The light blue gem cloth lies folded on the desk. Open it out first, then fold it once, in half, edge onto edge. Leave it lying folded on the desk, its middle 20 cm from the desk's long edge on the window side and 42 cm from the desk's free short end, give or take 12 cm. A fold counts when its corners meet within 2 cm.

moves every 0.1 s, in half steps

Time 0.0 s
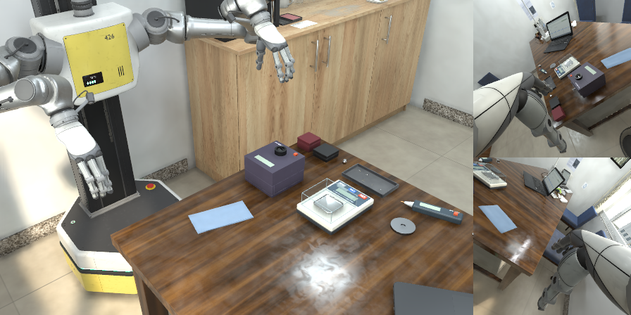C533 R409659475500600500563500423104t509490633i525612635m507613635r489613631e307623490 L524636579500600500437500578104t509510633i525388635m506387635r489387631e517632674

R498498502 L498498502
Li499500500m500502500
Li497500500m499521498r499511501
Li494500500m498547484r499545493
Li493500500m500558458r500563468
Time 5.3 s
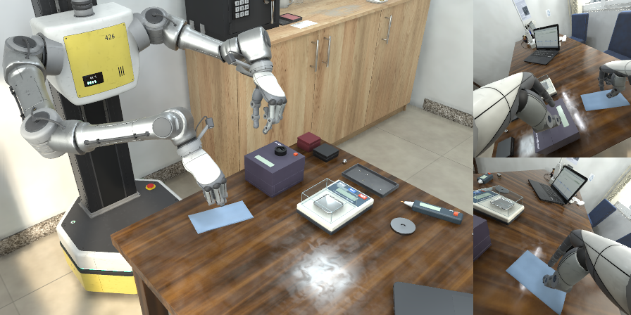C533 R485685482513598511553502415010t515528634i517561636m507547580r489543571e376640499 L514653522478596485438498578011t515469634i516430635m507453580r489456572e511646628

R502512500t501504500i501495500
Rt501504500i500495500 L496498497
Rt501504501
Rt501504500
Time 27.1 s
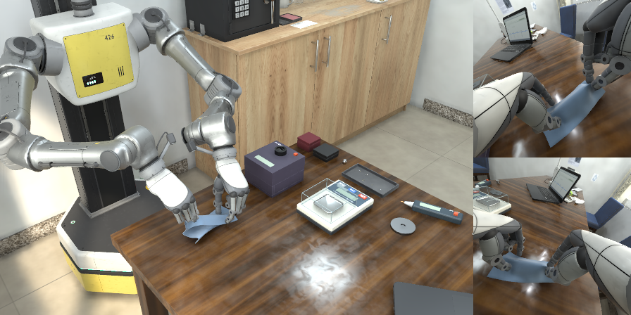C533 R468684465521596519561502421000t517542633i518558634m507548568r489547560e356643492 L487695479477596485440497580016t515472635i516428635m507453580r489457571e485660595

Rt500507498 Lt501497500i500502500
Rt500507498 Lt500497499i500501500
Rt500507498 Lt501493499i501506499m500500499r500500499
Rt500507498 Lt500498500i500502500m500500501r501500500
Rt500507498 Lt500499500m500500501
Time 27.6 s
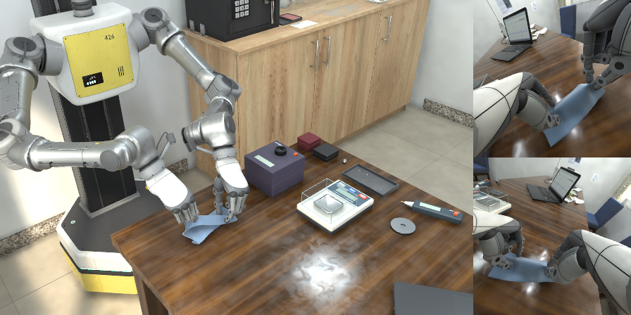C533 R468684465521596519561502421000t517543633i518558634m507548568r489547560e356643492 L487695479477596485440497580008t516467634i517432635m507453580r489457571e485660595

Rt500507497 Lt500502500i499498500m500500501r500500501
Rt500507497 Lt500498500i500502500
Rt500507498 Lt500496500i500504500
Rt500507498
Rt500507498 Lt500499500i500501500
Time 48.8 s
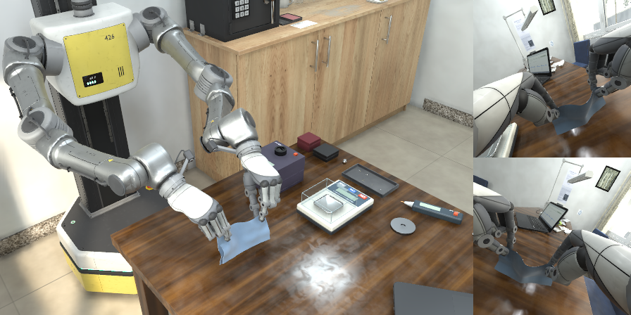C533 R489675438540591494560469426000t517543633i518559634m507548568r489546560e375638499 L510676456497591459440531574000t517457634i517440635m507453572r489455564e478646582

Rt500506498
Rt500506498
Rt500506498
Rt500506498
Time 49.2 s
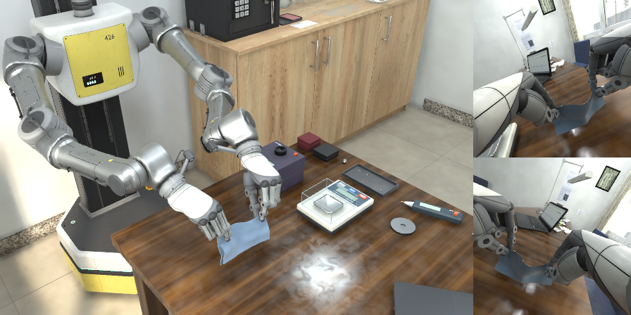C533 R489675438540591494560469426000t517543633i518559634m507548568r489546560e375638499 L510676456497591459440531574000t517457634i517440635m507453572r489455564e478646582

Rt500506498
Rt500506498
Rt500506498
Rt500506498
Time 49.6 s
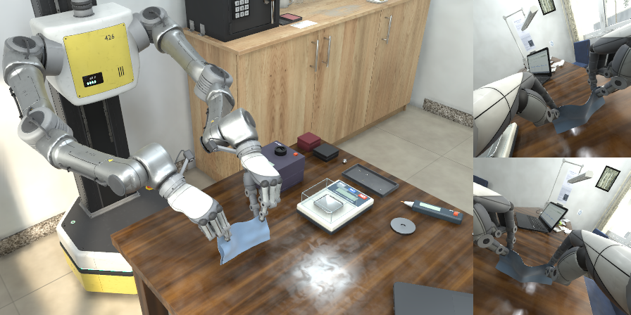C533 R489675438540591494560469426000t517543633i518559634m507548568r489546560e375638499 L510676456497591459440531574000t517457634i517440635m507453572r489455564e478646582

Rt500506498
Rt500506498
Rt500506498
Rt500506498
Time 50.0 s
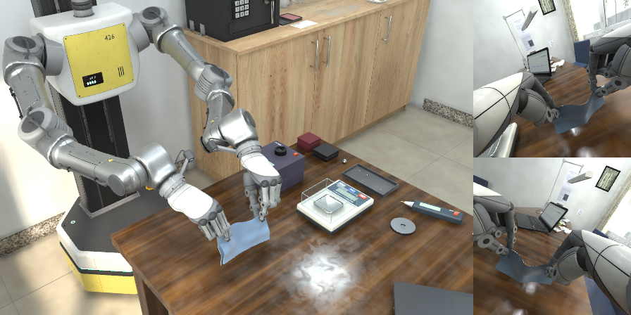C533 R489675438540591494560469426000t517543633i518559634m507548568r489546560e375638499 L510676456497591459440531574000t517457634i517440635m507453572r489455564e478646582

Rt500506498
Rt500506498
Rt500506498
Rt500506498
Rt500506498
Rt500506498
Rt500506498
Rt500506498
Rt500506498
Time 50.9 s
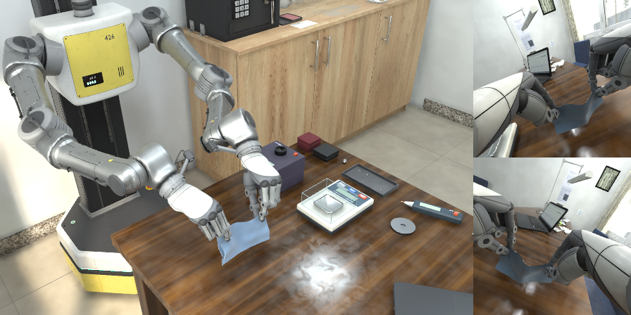C533 R489675438540591494560469426000t517543633i518559634m507548568r489546560e375638499 L510676456497591459440531574000t517457634i517440635m507453572r489455564e478646582

Rt500506498e508492503
Rt500506498e508478499
Rt500506498e506470499
Rt500506498e510470499
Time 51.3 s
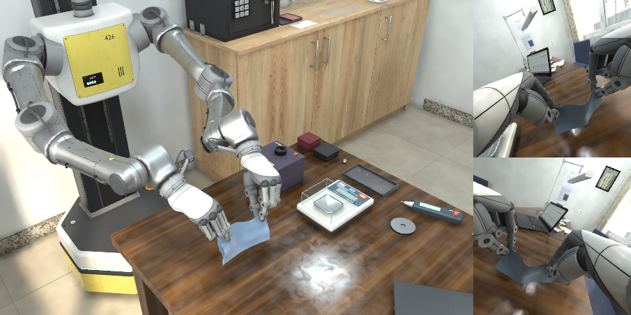C533 R489676438540591494560469426000t517543633i518559634m507548568r489546560e375634498 L510675456497591459440531574000t517457634i517440635m507453572r489455564e478646582

Rt500506498e508470501
R497496506t500506498e510474501
Rt500506498e510478503
Rt500506498e514478504
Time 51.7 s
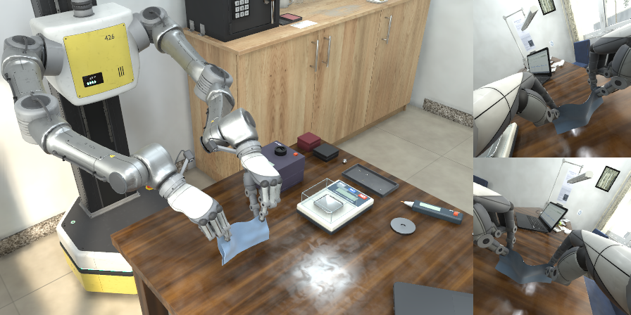C533 R489675438540591494560469426000t517543633i518559634m507548568r489546560e375627497 L510675456497591459440531574000t517457634i517440635m507453572r489455564e478646582

Rt500506498e511482506
Rt500506498e513482506
R495504507t500506498 L497506508
R486522512498500498500t500506498e498494498 L492524517498500498500
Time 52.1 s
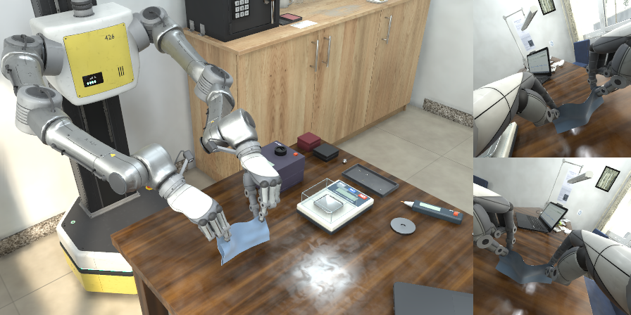C533 R489676438540591494560469426000t517543633i518559634m507548568r489546560e376621497 L510676456497591459440531574000t517457634i517440635m507453572r489455564e478646583

R479538523496500497500t500506498e489494492 L486538526
R471530534t500506498 L477532535t500496499i501504499
R468520546t500506498 L468522540498500500500e521540539
R463516550t500506498 L466518546t500495499
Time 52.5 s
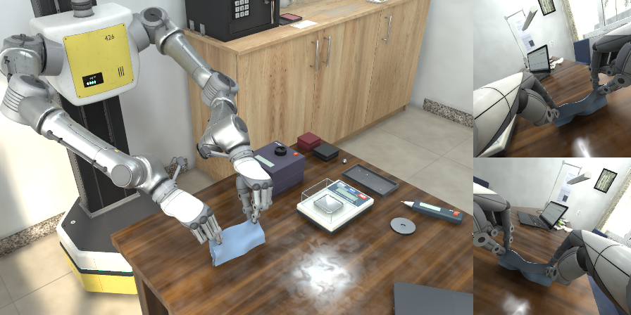C533 R484683443542590493559467427000t517543633i518559634m507548568r489546560e372613495 L506683462499591458440533573000t517457634i518441635m507453572r489455564e482656590

R463522550t500506498 L466522544t501494498i501506498m500500499r500500499
R463530548t500506498 L470530540t501493498i501507498m500499498
R468536544t500506498 L469534536t501491497i501509497m500499497r500499498
R471536536t500506498 L473534533t501490497i501510497r500499498
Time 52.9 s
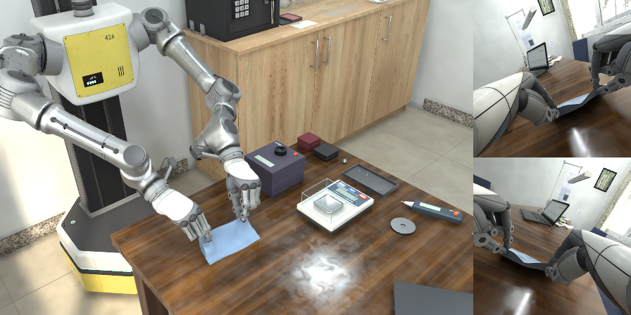C533 R476689452542591493559467427000t517543633i518559634m507548568r489546560e367609493 L498690471499591458440533573000t517457634i518441635m507452569r489454562e485665599

R478532531t500506498 L478530527500500500500t501489496i502510496m500500498
R482528528498500500500t500506498 L483528524498500500500t501491497i502508497r500500499
R488520515t500506498 L488520513t501494498i501505498
R501510492t500506498 L503510492t500496499i500504499m500500501r500500501
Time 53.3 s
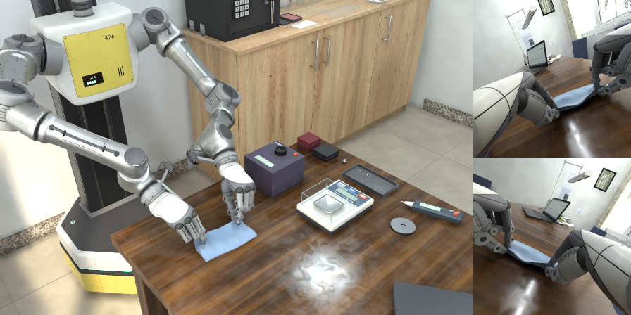C533 R473695456542590492559466427000t517543633i518559634m507548568r489546560e362615491 L496695474499590457440534573000t517457634i518441635m507452568r489454561e484671603

R516502472t500506498 L514502472m500500502r500501502
R524498459t500506498 L524498459m500501503
R524498457t500506498 L524496455t501494498i501506498
R519496464t500506498e567488529 L521496462498500498500t501493498i501507498
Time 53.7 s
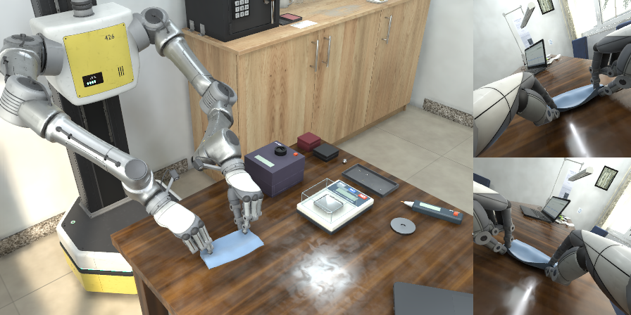C533 R478696447542591493559467427000t517543633i518559634m507548568r489546560e370614494 L500696466499591458440533573000t517457634i518441635m507453571r489455563e481666595

R515500476500500500500t500506498e572486536 L516496472t501491497i501508497m500499499r500500499
R513500478498500498500t500506498e594476553 L515496476t501490497i501509497m500499498r500499499
R514494474t500506498e610482569 L513496476t501489496i502510496m500499498r500499498
R514492474t500505499i501495499e596502567 L516496472500500500500t501488496m500500498
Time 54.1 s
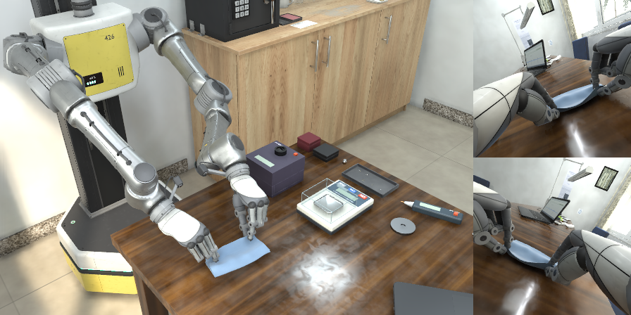C533 R482695441543590493560466428000t517543633i518559634m507548568r489546560e387609504 L504696460499590457441534573000t517457634i518441635m507451569r489454561e477661589

R514494474t500506498i501494498e566526551 L516498470t501488496
R514496472t500506498i501493498e546546532 L516496470t501489496
R514498472t500507498e533554525 L512502473t501489496i501511496
R511500475t500507498e524556519 L507508477502500500500t501489496e417436428
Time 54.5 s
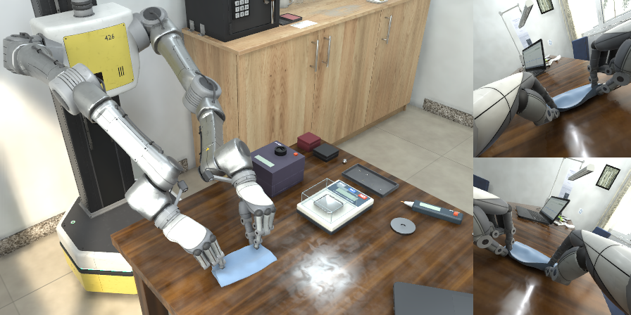C533 R485694435543590494560466427000t517543633i518559634m507548568r489546560e397614511 L507696453499590457441534573000t517456634i518441635m507452568r489454561e468653579

R506500485t500507498 L508496487500498500500t501489496e423442443
Rt500507497i501492497 L512492500498496498500t501491497e451472471
Rt500505498i501495498 Lt501490497
Rt499501500i500498500m500500501r500500501 Lt500493498i501509497
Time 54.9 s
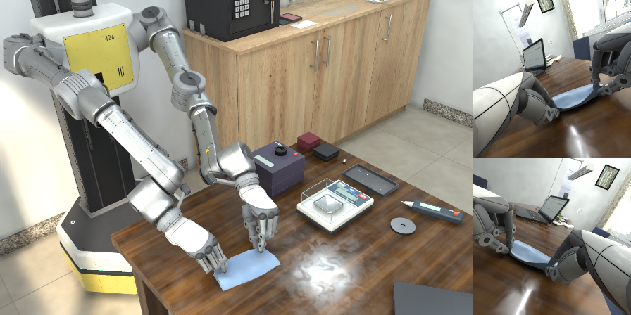C533 R486695433542590493560466427000t517543633i518559634m507548568r489546560e398618512 L509696450499590457440534573000t518455634i517440636m507452568r489454561e459645571

R495496505m500500502r500500502 L494494511t500496499i501506498
R496498503498500500500m500499503r500499503 Lt500497499i501505498m500500502r500501501
Rt500503499m500499503 Lr500501502
Rt500503499i500497499r500499502 Li501506498m500501503r500501503
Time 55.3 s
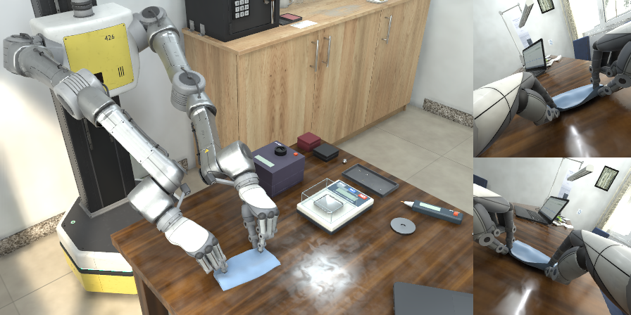C533 R486695433542590492559465427000t517543634i518559635m507547571r489545563e398618512 L509696450499590457440534573000t518455634i517439635m507452570r489455562e459645571

Rt500503499
Rt500503499
Rt500503499m500500501 Lt500496499
Rt500502499i500498499r500500501 Lt500497499i501505498m499500501r500500501
Rt500499500i500501500m499500502r500499503 Lt499501500i500502499m499500502r500501503
Rt499496501i499504501m499501504r500499506 Lt499506500i500497500m500500505r500501506
Rt499494501i499505501m500500505r500499506 Lt499508500i500496500m500500505r500501506
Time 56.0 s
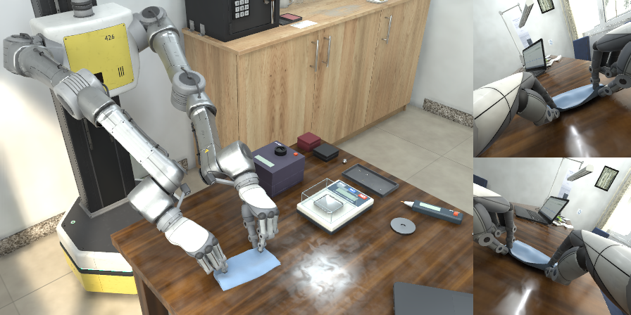C533 R486695433542590492559465427000t517541634i517561635m507547574r489544567e398618512 L509696450499590457440534573000t517457634i517439635m507453574r489456567e459645571

Rm500501504 Lt499508500m500499504
Rm500500502 Lt499507501i499498500m500500502
Rm500500502 Lt499506501m500500502r500500501
Lt499506502
R495496505t500498500i500502500m500500502 L494498511t498509501i499497500m500500502
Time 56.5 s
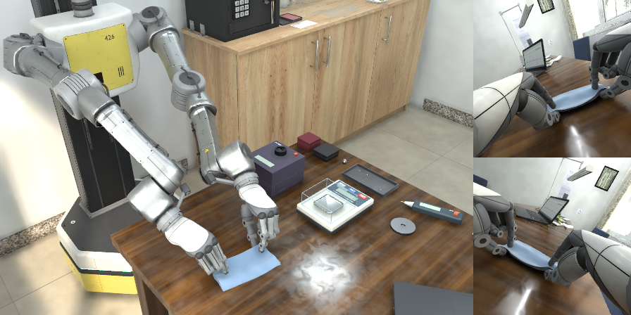C533 R486695433543590492559465427003t516537634i517564636m507548579r489544571e398618512 L509695450499590457441534573001t517462633i517436635m507453579r489456571e459645571

R495494505t500497500i500503500m500499502 L494496511t498510502e515510512
R495492505 L494494513t498512501i500496500e530516518
R497490506t499496500i499504500 L494492513t498512501i500497500e531516522
R495486507t500498500i500502500 L494488515t498511501i500496500e532516520
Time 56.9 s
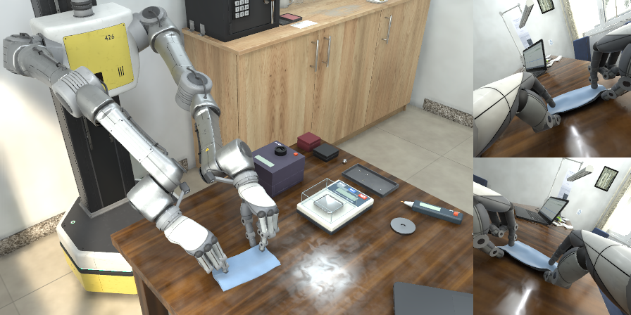C533 R486694433543590492559465427007t516533634i517567636m507547581r489544571e398616512 L509694451500591458440534573011t515469634i517432635m507452580r489456571e464647574

R493480509t499496500i499505500 L492480515t498510501i499496500
R490470511t500499500i500502500 L492470517t499505500i499496500
R488460515t499496500i499505500 L487460518t500498499i499496500
R477454519t500498500i500501500 L482454526i500496500
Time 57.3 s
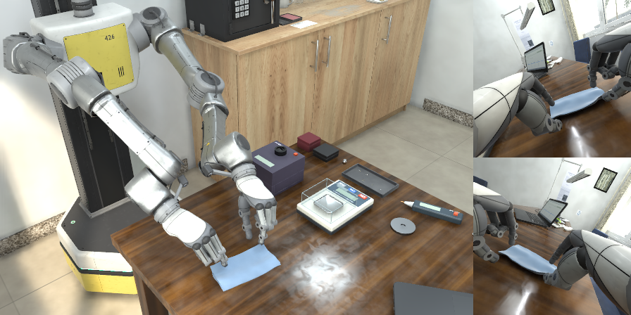C533 R485689435543590492559465427012t515530634i516571636m507547581r489544571e396608511 L507689453500590457440534573021t514478634i516427635m507453580r489456571e473650580

R463448523t499495500i500504500 L477448535498502500500t500500499i500494500
R450442530500500500500t499493500i500507500e447422477 L471444549t499505500i500492500
R439436536t499491500i500510500e423420470 L466436560498500500500t499509500i500490500
R430432539500500498500t499490500i500511500 L461432563t498510500i500490500
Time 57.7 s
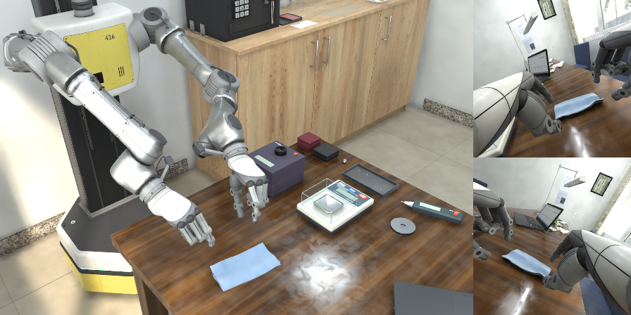C533 R476677440543590490559464427024t514523634i516579636m507547581r489544571e383590505 L502678462501590456440536572029t514480634i516418635m507453580r489456571e485653591

R426438542t499490500i500510500e397438468 L459438565500502500500t499507500
R423444544500498500500e391454469 L457442567500502498500
R421450546500498500500e381470470 L454450573t500501500
R419456546e382484474 L452454570500502500500
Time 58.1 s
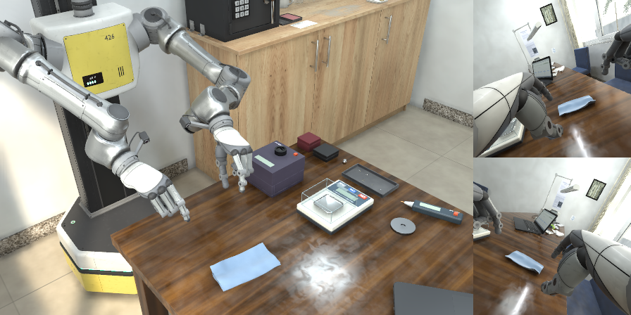C533 R460665449544589489558462428038t512514634i516588636m507547581r489544571e357579498 L493665476502589455441538572039t512487634i516412635m507453580r489456571e494654602

R428464541e403488485 L458462561
R447474531502498500500e440488496 L470472544
R476488517e478492501 L487486522502500500500
Re504496503
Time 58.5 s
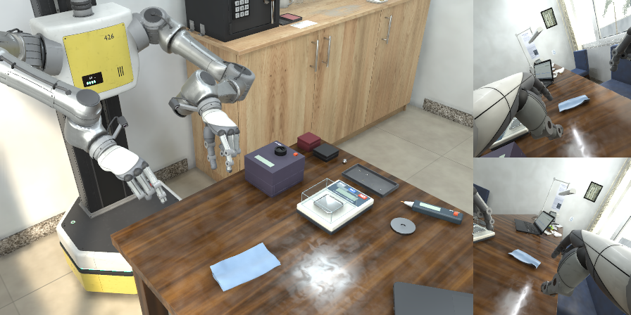C533 R449659455544589489558462428038t512513634i516589636m507547581r489544571e341576496 L487659485502589454441538572039t512487634i516412635m507453580r489456571e497655607

hold
hold
hold
hold
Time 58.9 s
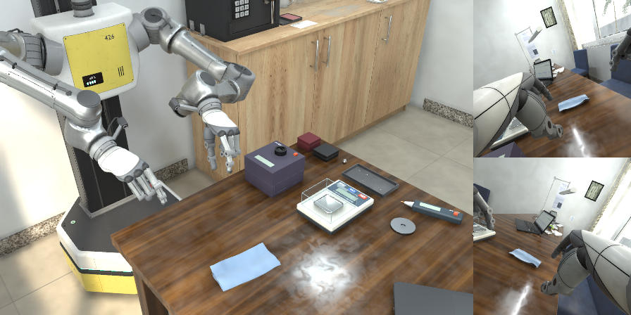C533 R450659455544589490559463428038t512513634i516589636m507547581r489544571e342576496 L487660485502589455441537572039t512487634i516412635m507453580r489456571e497655606

L500498502
R500498502
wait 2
R519508491t501505500i500497500
R540518475498500498500t501507500i500496500
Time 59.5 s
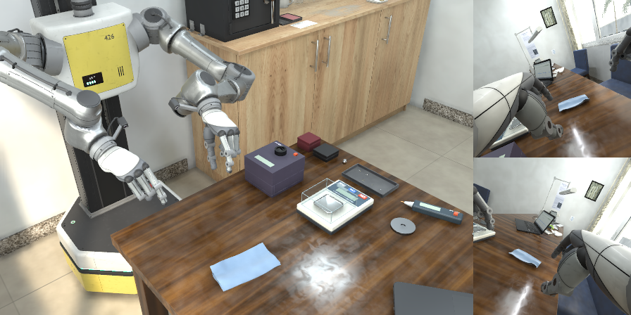C533 R451660454544589490558463428037t513514634i516588636m507547581r489544571e344576496 L486659485502589455441537572039t512487634i516412635m507453580r489456571e497655606

R559528466t501505500i500495500
R568534459498502498500i500495500
R574534458496502497500t500502500i500494500
R573538455i500494500
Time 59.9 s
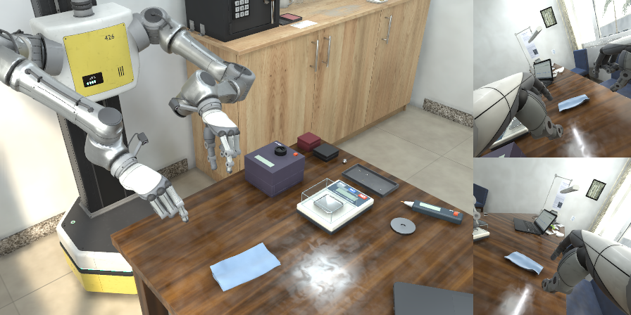C533 R464667445545589489558462428028t513519634i516581636m507547581r489544571e360584496 L487660485502589455441537572039t512487634i516412635m507453580r489456571e497655606

R570540457t501503500i500494500
R566540460496502497500t501504500i500494500
R557538467t501504500i500494500
R548542474496502497500t501504500i500494500
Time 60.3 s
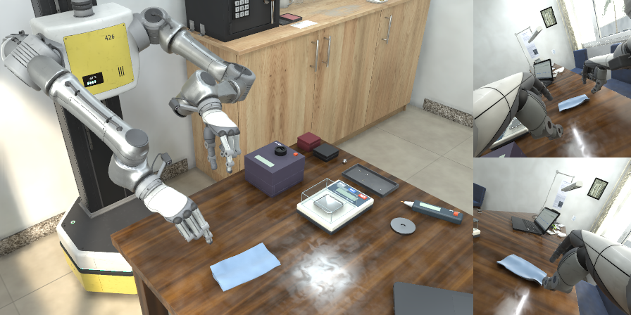C533 R478676437545588488557461428020t514524634i517574636m507547581r489544571e382594503 L487660485502589455441537572039t512487634i516412635m507453580r489456571e497655606

R543542478t501504500i500494500 L498496502
R539544481497502496500t501504500i500494500
R530542490t501505500i500493500
R515540494496502497500t501505500i501493500
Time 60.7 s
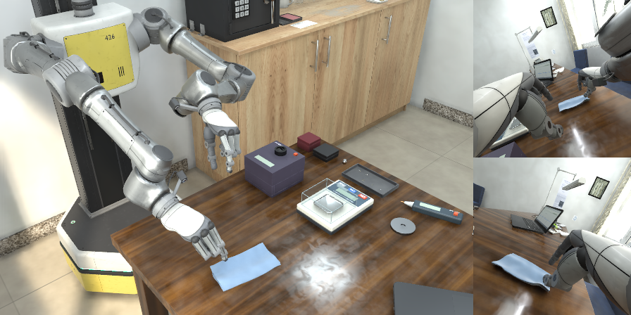C533 R487685432547587487557459428012t515528634i517567636m507547581r489544571e395610510 L487659485502589455441537572039t512487634i516412635m507453580r489456571e497655606

R506534501t501505500i501493500 L498498502
R497532504t501504500i501493500
R493528507t501505500i501493499
R491526509t501505500i501493499
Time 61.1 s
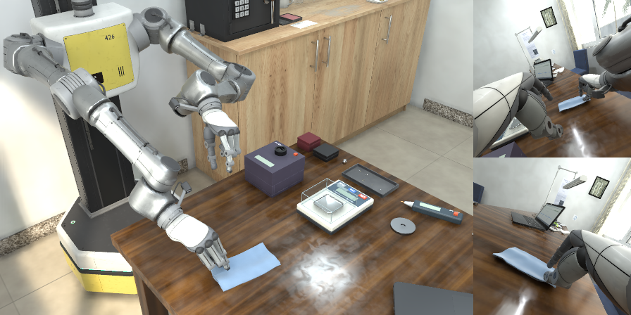C533 R488692432547587486556458429002t516534634i518558636m507547581r489544571e396618510 L487659485502589455441537572039t512487634i516412635m507453580r489456571e497655606

R490520511t501505500i501494498
R493516509t501505500i500496499
R498506500496500497500t501504500
R505504491495500495500t500504500
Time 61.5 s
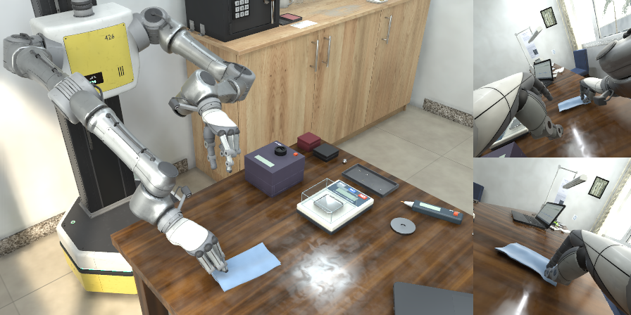C533 R488695432548587485556457429000t517540634i518554635m507547581r489544571e395621509 L487659485502589455441537572039t512487634i516412635m507453580r489456571e497655606

R508504485495502495500t501504500
R510502489495502495500t501504500
R506500499t501505500
Rt501505500
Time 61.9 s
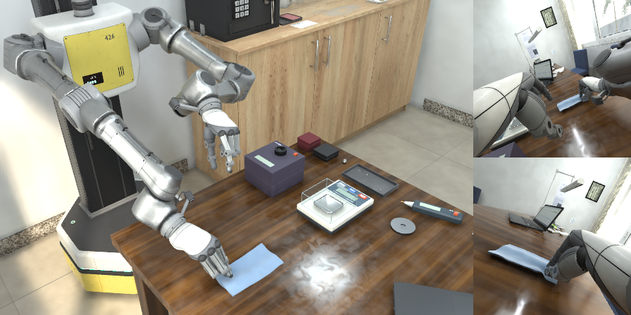C533 R490695429550585482554453430000t517543635i518555636m507547581r489544571e398629513 L487659485502589455441537572039t512487634i516412635m507453580r489456571e497655606

Rt501506500
Rt501505499i501497499
Rt501508497i501492497m500500498r500500499
Rt501513495i502487495m500500496r500500497
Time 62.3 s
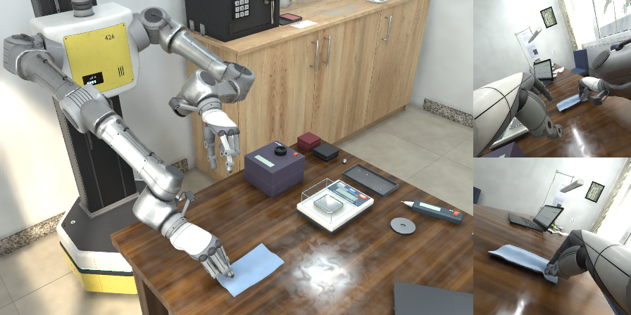C533 R490695429550584482553453430000t517544635i518556636m507547580r489544571e398629513 L487659485502589455441537572039t512487634i516412635m507453580r489456571e497655606

Rt502516495i503485495
R491494507t502517495m500500496r500500497
R491482509t502516495i502486495m500500497r500500497
R489468509t502515495m500500497r500500497
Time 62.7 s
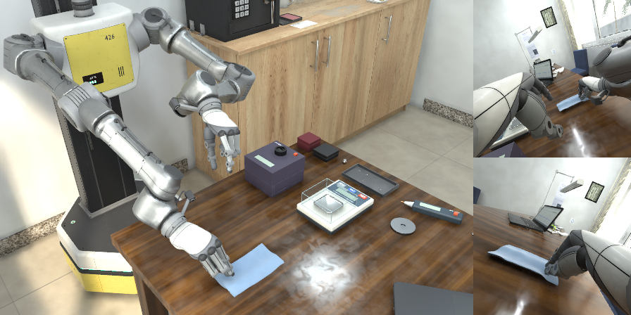C533 R490694429550585481553453430000t517545635i521555636m507547575r489544567e398627512 L487660485502589455441537572039t512487634i516412635m507453580r489456571e497655606

R486456512t502515495m500500497r500500497
R473450519502500500500t501510496i500491496m500500499r500500499
R460442525t499496498i499506500m500500503r500500503
R447436531504498503500t497482499i497522501m500500507r500500506e425408458
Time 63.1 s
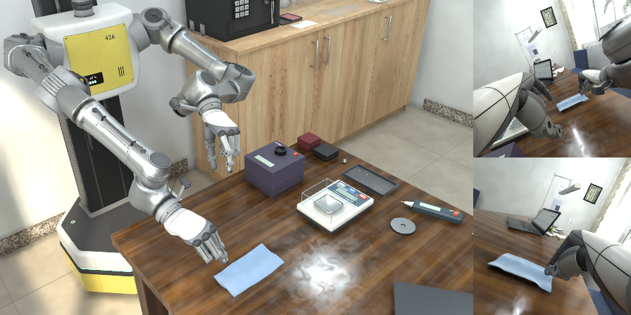C533 R488686431550585481553453429000t517544635i518555636m507547573r489544565e387612504 L487659485502589455441537572039t512487634i516412635m507453580r489456571e497655606

R439436536505496505500t496478499i498523500m500500507r500500506e431406473
R434440540505496505500t497483500m500500502e430416479
R432446541505498505500m500500501e426428482
R427454545507498505500e427436486
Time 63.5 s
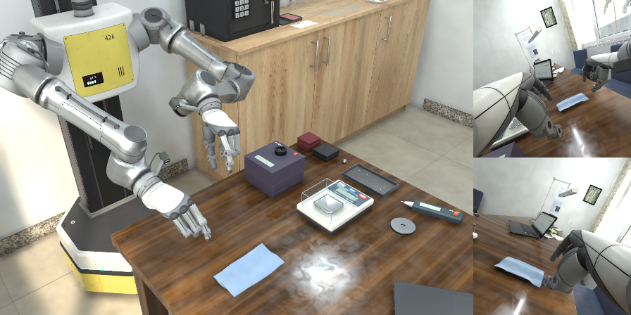C533 R474671439548586484555456429023t514523634i516579636m507547579r489544571e369594497 L487659485502589455441537572039t512487634i516412635m507453580r489456571e497655606

R423458548507498505500
R420464554507498505500
R418468556505496507500i500499500
R426472553505496507500
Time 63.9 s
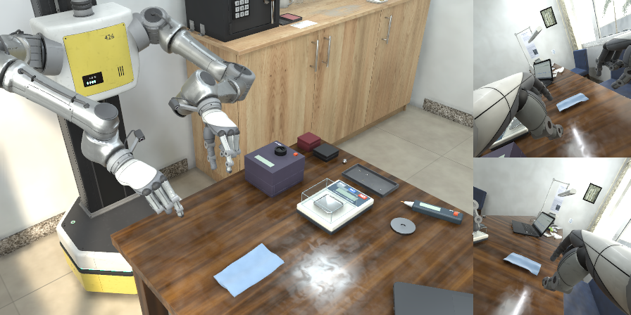C533 R458662449546588487557459429024t514522634i516579636m507547580r489544571e350582495 L487659485502589455441537572039t512487634i516412635m507453580r489456571e497654606

R438476544505498505500
R458486529
R480498513
hold
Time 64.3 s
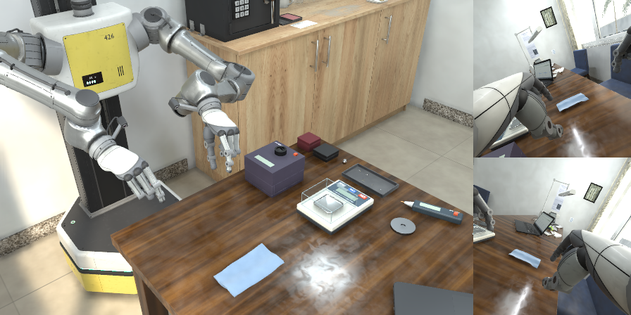C533 R449659455545589489558461428024t514522634i516578636m507547580r489544571e341577495 L486659485502589455441537572039t512487634i516412635m507453580r489456571e497655606

hold
hold
hold
hold
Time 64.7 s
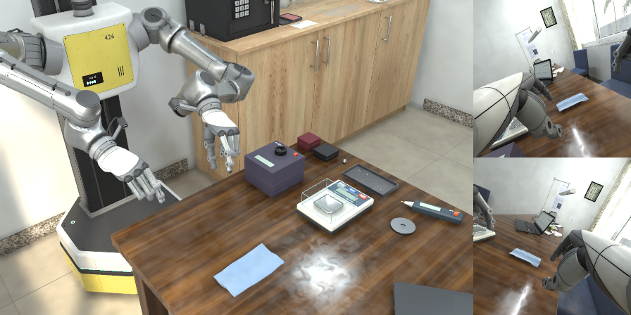C533 R450659455545589489558462428024t514522634i516578636m507547580r489544571e341577495 L487659485502589455441537572039t512487634i516412635m507453580r489456571e497654606

R498500502
hold
hold
R500498502
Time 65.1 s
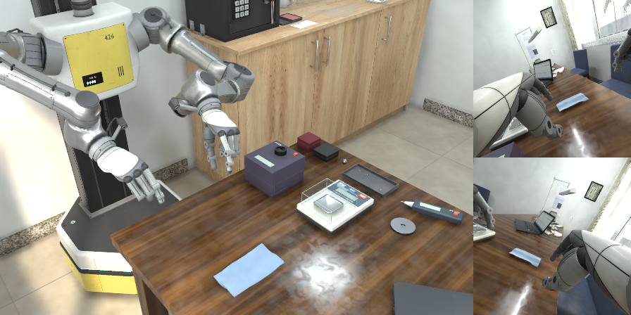C533 R449660455544589489558462428024t514522634i516578636m507547580r489544571e341577495 L487659485502589455441537572039t512487634i516412635m507453580r489456571e497654606

hold
hold
hold
hold
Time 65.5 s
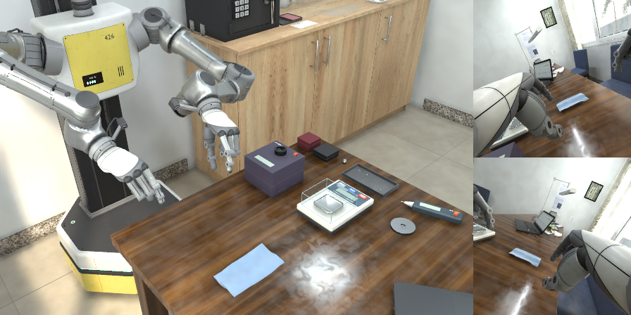C533 R449660455544589489558462428024t514522634i516578636m507547580r489544571e341577495 L487659485502589455441537572039t512487634i516412635m507453580r489456571e497655606

hold
